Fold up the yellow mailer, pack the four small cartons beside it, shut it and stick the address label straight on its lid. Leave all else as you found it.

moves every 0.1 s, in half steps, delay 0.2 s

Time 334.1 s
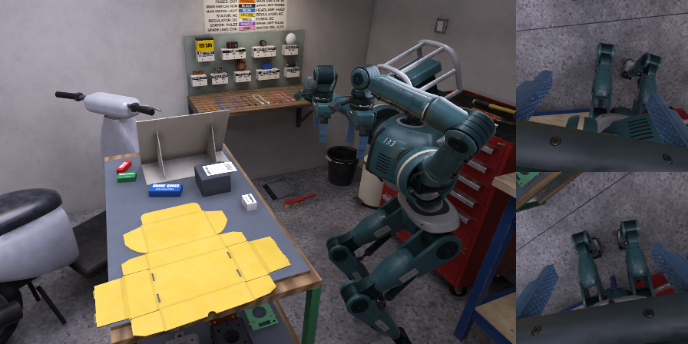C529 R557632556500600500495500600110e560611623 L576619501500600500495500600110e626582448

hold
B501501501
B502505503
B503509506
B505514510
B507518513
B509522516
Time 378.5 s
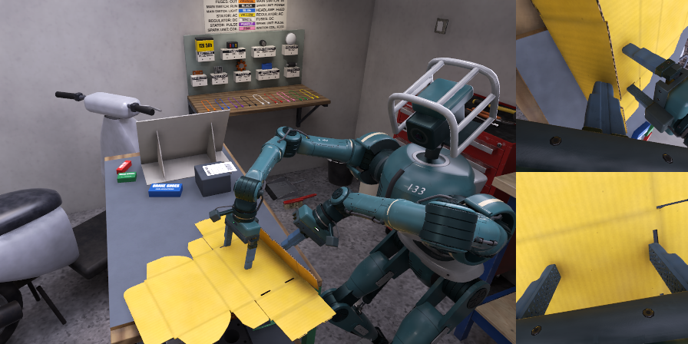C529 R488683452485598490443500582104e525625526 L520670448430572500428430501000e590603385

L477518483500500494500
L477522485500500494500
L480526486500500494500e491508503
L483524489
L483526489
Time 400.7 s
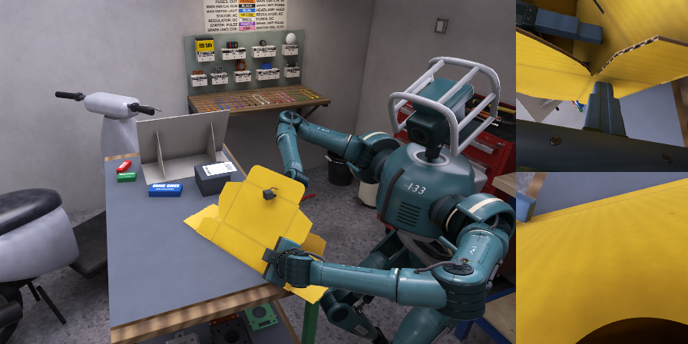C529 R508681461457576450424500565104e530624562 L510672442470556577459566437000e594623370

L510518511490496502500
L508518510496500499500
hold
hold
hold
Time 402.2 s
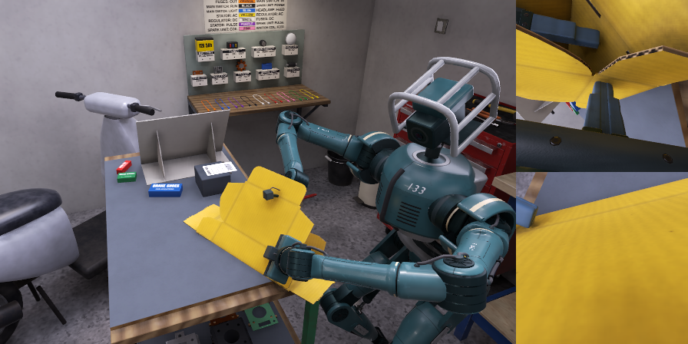C529 R508681461457576450424500565104e530624562 L511672442472554579461569439000e594627370

L491492480528486501500
L487494477527486503500
L485496476525488506500
L485498471521486511500
L483500470515484518500
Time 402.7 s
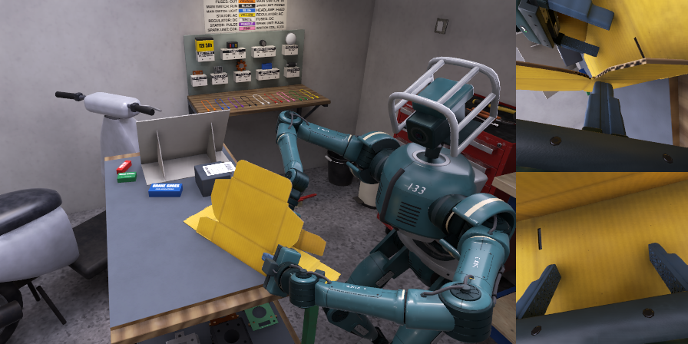C529 R508681461457576450424500565104e530624562 L508669436462531587466583455000e599639364

L480504469514490522500
L480510469514494522500
L487514464512496517500
L497512463509498512500
L506512470498502511500
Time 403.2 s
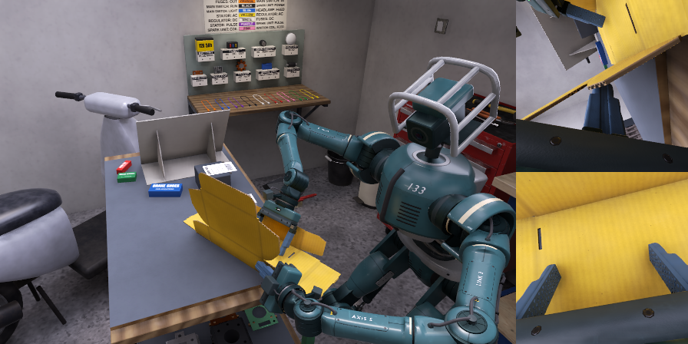C529 R508681461458576450424500565104e530624562 L503670428450510586455582464000e603653363

R501516502503500497500 L510512480488508515500
R494510502506500494500 L507510485485512516500
R488502502511500490500 L506510487483514517500
R474492505516500486500 L507508489481516518500
R468484505520500484472 L507508491481516518500e487486505
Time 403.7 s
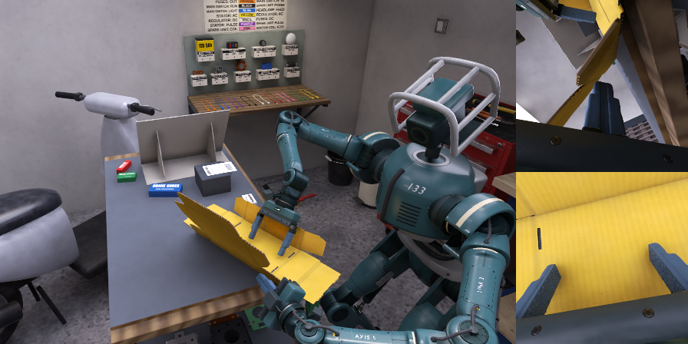C529 R508681461460578453424500565104e530623561 L505673421454509588442573462000e604655363

R467486510521500482500 L509508490481516518500
R465496515523500481500 L509506490481514518500
R463502520521500482500 L508508493481514518500
R465506526519500482500 L506508494481516518500
R464506530518500485500 L506506494481516518500
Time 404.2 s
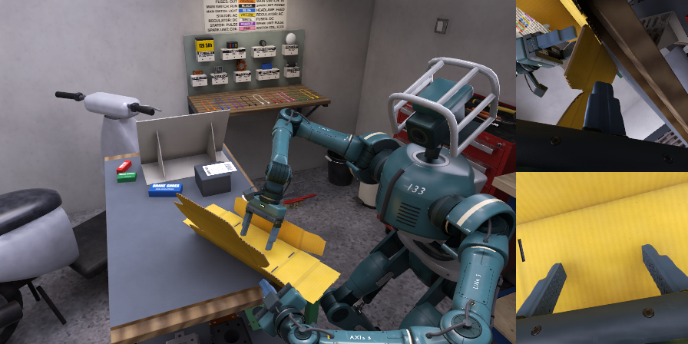C529 R499679464474591470424500565081e528620554 L507675419465519592426554460000e601652364

R466504529517500488500 L506506494481514518500
R474502522513500489500 L507508495481514518500
R482502515508500493500 L505506496481514518500
R491506510505500496500 L505504496481516518500
R495512504504500499500 L505504496481516518500
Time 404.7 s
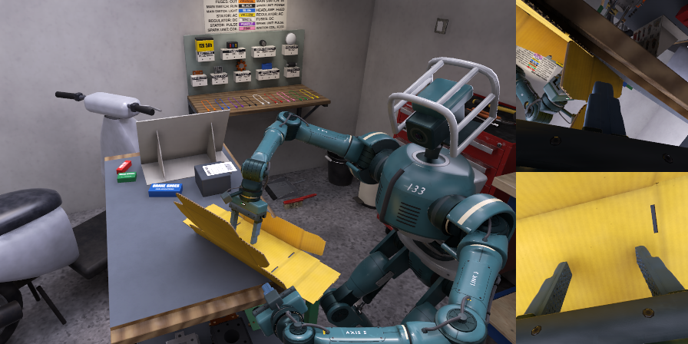C529 R490680471486598483424501565076e527621549 L509676417474531591413533464000e598650365

R497514503 L503506497483514517500
R499512503502500499500 L503506497483514517500
R497512503503500497500 L503504497481516518500
R497514503 L503504497481514518500
L499504498486510514500
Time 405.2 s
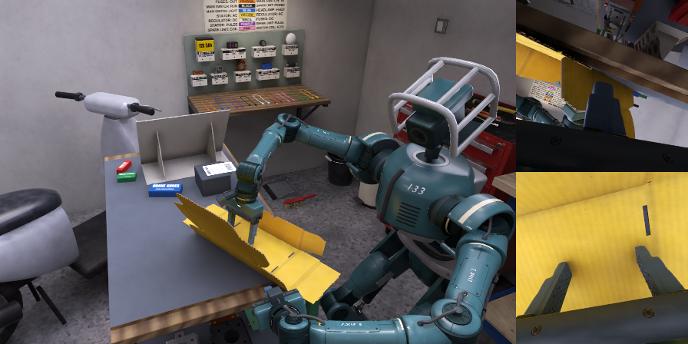C529 R489682472488598486424500565076e527622548 L510678416480543588404511473000e596647367

L499502498491508510500
L500502500
hold
L498502501
hold
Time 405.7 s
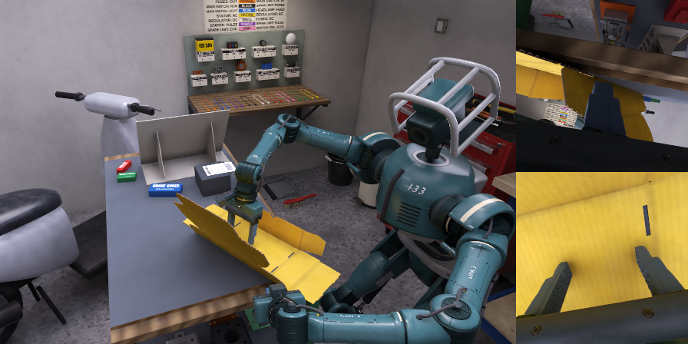C529 R489683472488598486424500565076e527622548 L511678416483549585402500480000e595646367

R497514503
hold
hold
L498500501
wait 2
L498502501504494499540
L498502501508488497540
L497502499511484496540e522502486
L496500499515480495540
L497502497517476494538
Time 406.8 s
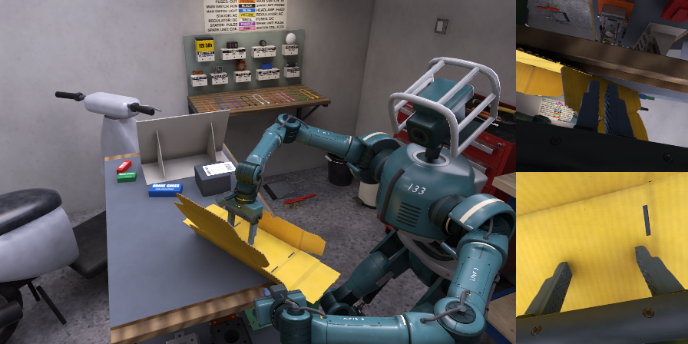C529 R489683472489598486424500565076e527622548 L511678416477545586404503473018e598646365

L497504499519476493500
L497502499519478493500
L497504499517478494500
L497504497517476494500
L497504499517476494500
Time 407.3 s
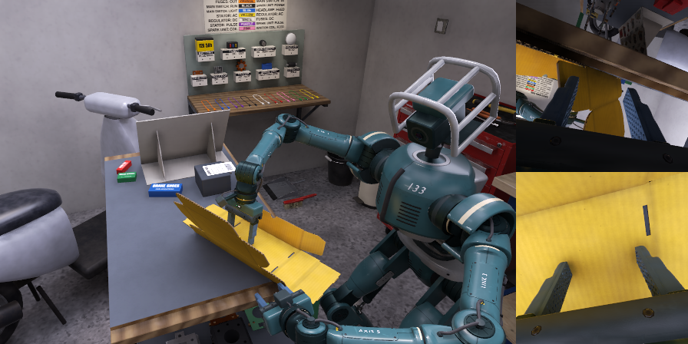C529 R489683472488598486424500565076e526622548 L510678415460533586413515454056e606650361

L497502497517478494500
L499502496517478494500
L499504496517476494500
L497504497518476496500
L497504497518478496500
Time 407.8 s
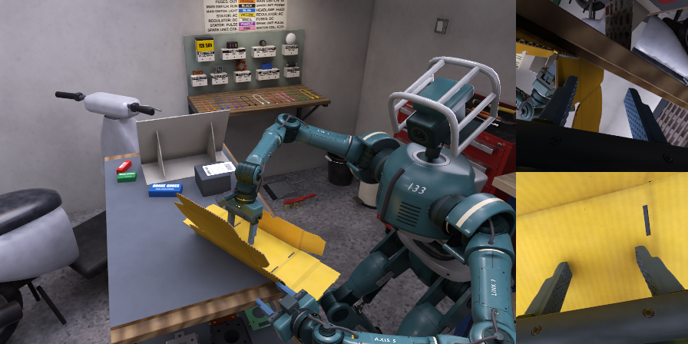C529 R489683472488598486424500565076e526622548 L510679415443522579426528439056e614654358

L499504496517478494500
L498502494513482495500
L499502498509488497500
L503500503
L508494510
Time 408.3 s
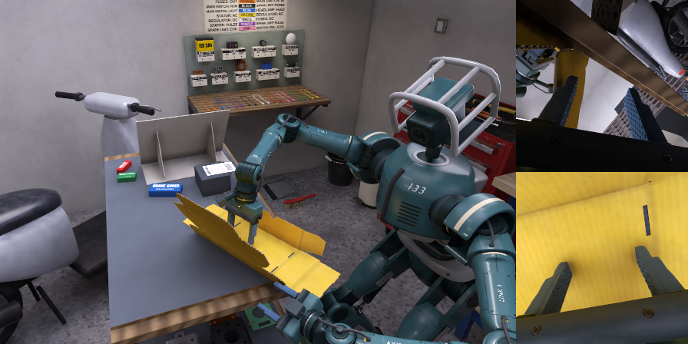C529 R489683472488598486424500565076e526622548 L510679414430514570439540431056e620658357

L510492516498500501500
L512490521495500504500
L511488524494500506500
L509488524493500505500
L507490525493500505500
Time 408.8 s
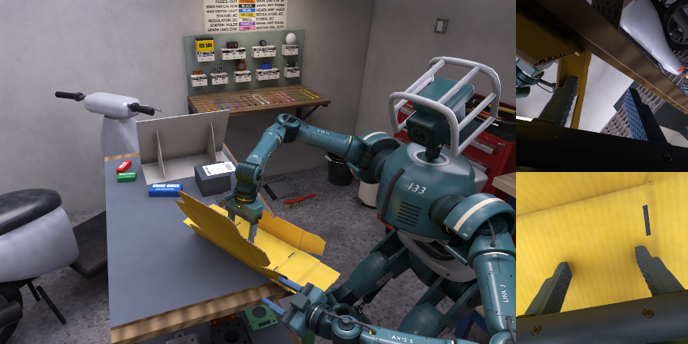C529 R489683472488598486424500565076e526622548 L513677418429514569439537430055e622657356

L506492528496502506500
L506492530496502506500
L506492530493500505500
L502494529495500504500
L497496527497502503500
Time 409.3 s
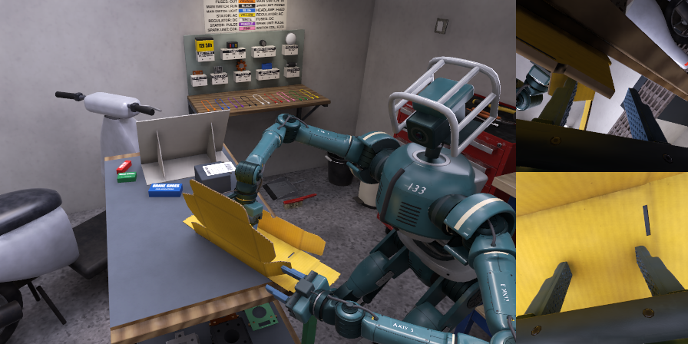C529 R489683472489598487424500565076e526622548 L515674425428515568437529428055e621655355

L487500522
L479500518
L475502518
L475502518
L475502520
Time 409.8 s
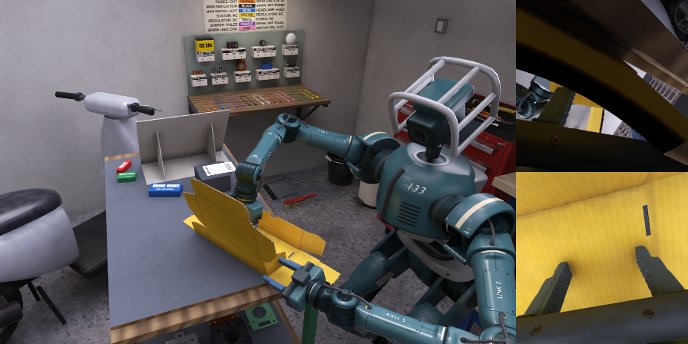C529 R489683472488598486424500565076e526622548 L512673431429515569436527428056e615655357

L475502520
L475502520
L475502518
L479502514
L484502510498498501497
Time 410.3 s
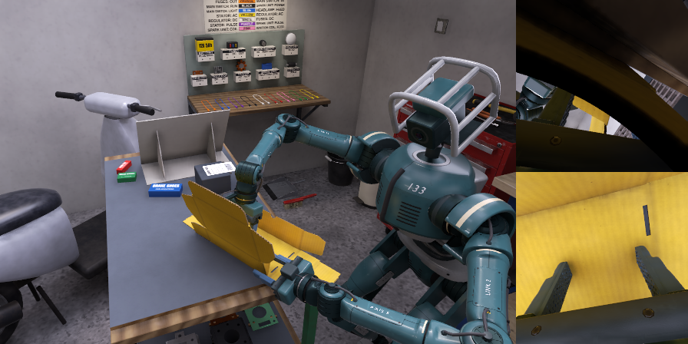C529 R489683472488598486424500565076e526622548 L505674437429515569436527428056e608655361

L491502505496498501500
L496502501493500505497
L498502501490500508500
L498502501487500511497
L500502500487500511500
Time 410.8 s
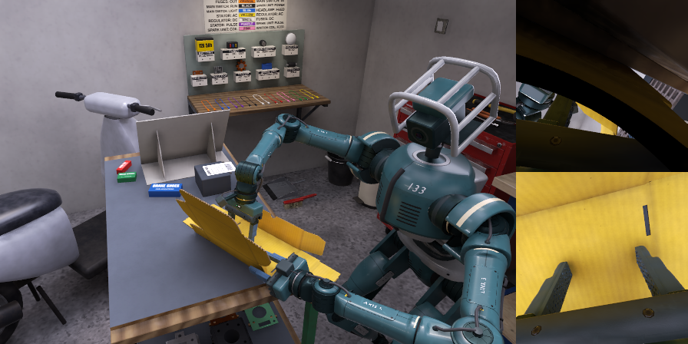C529 R489683472488598486424500565076e526622548 L503674438428515567436521426050e606654361

L499504498487500511497
L497504499489500510500
L498502501492500507497
hold
L498502501500500500497
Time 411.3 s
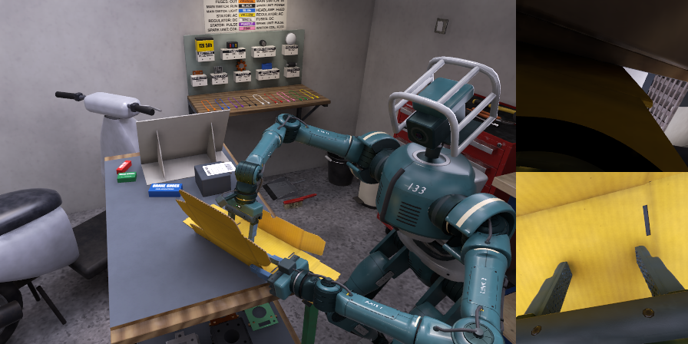C529 R489683472488598486424500565076e526622548 L504674438426515566434507425041e606655361

hold
L498502501500500500497
hold
L498502501499500498497
hold
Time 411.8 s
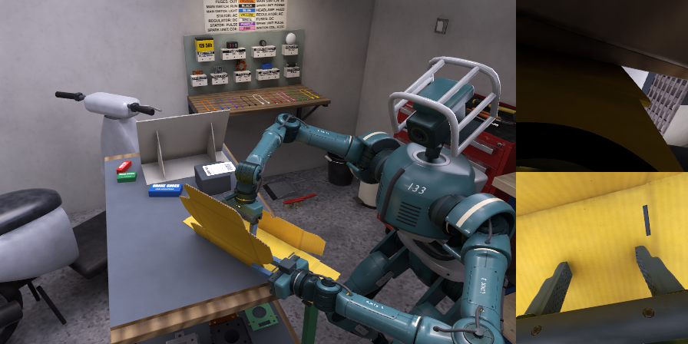C529 R489683472488598486424500565076e526622548 L504674438426515566434506425035e606655361

L498502501500500500497
hold
L498502501500500500497
hold
L498502501500500500497
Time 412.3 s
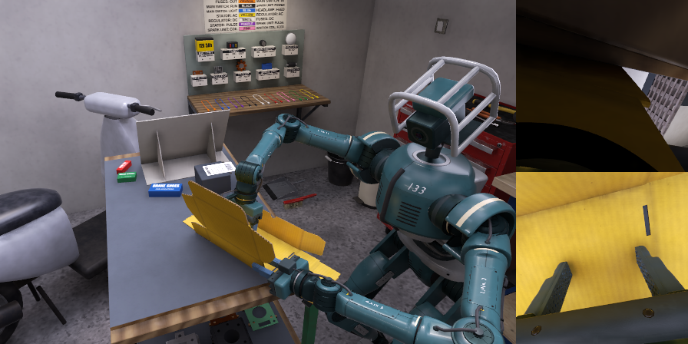C529 R489683472488598486424500565076e526622548 L504674438427515566434507425027e606655361

hold
L498502501500498500497e502508499
Re501500497
L498502501500500500497e503514501
Le503518503
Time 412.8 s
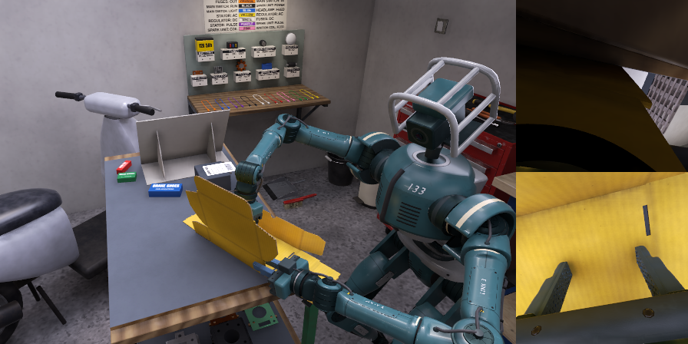C529 R489683472488598486424500565076e527622548 L504674438426515566435507425021e606656361

L498500501500500500497e503520503
Le503522503
L498500501500500500497e506526504
Le507530508
L498500501500500500497e506538511
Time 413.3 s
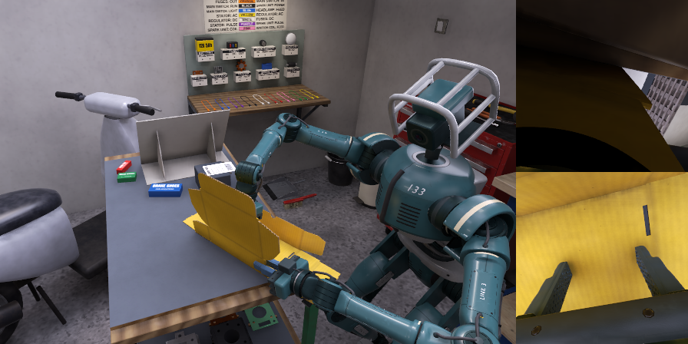C529 R489683472489598486424500565076e527621548 L504674438426515566434507425013e608662362

Le507546512
L498502501500500500540e508550516
L500502500501500497540e507536514
L502500499505500496540
L502500499507500495532
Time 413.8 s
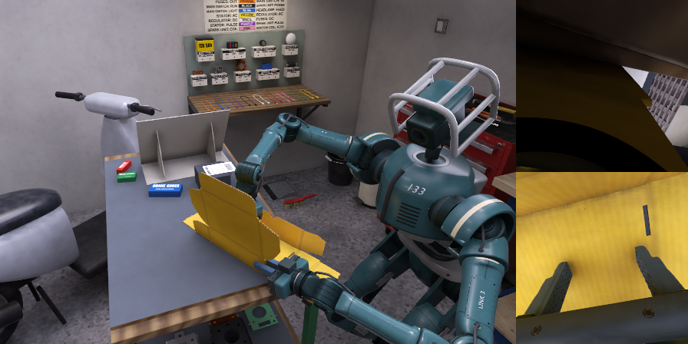C529 R489683472488598486424500565076e527621548 L504674438426516566434507425024e610673366

L502502499508500493500
L502502499508500493500
L502502499506500494500
L509502490504500494500
L518502479504500492500
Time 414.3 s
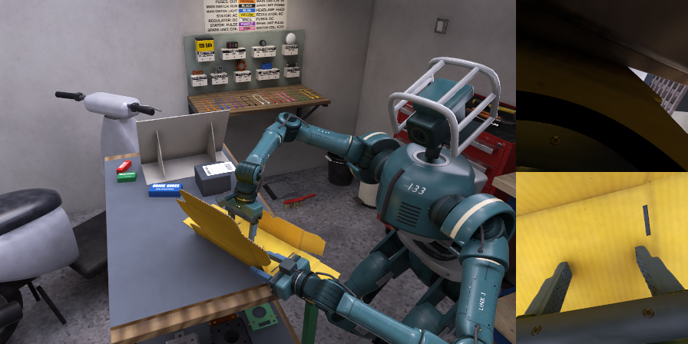C529 R489683472488598486424500565076e527621548 L505674438427515567435516426056e610673366

L532502471500500489500
L544498469500502487500
L552488479491502488500
L554478495478500493500
L552468509471500496500
